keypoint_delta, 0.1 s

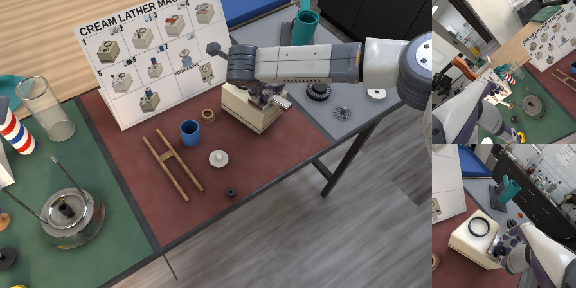R 116 661 574, 0 100 0, 67 -1 75, 10, tips 14 33 123, 27 62 125, 3 54 122, -10 43 56, -22 42 50. L -309 384 201, 0 100 0, 54 0 -84, 96, tips 15 12 123, 21 -106 124, 4 -106 125, -13 -107 122, -28 -104 102. Camera 794, 0 84 54, 100 0 0

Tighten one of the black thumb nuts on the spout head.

R499500503505500507493500492t513537480i493475488m503491495r500500500l500500500 L499501501
